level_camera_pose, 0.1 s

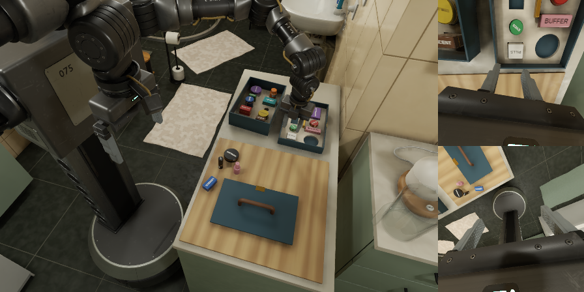R -157 408 368, 0 100 0, -50 0 -86, 110. L 281 768 743, 1 100 0, 86 -1 -52, 41. Camera 868, 0 77 64, 100 0 0
R461602342500600500450500414110 L570692436501600500586499448041

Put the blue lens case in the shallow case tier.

L563692425501600500585499447041
